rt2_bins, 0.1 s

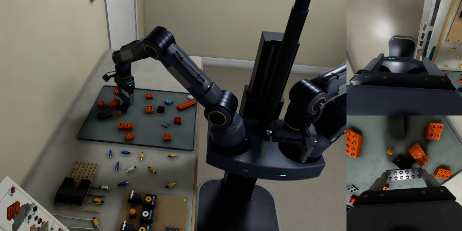R -164 -645 61, 0 0 -100, -70 -72 0, 95. L 307 -21 264, 0 0 -100, 0 -100 0, 110. Base. Camera 945 -304 906, -77 -7 -64, -12 99 4

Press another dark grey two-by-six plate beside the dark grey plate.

0 146 126 128 127 128 137 58 128 128 128 128 128 128 0 128 128 128
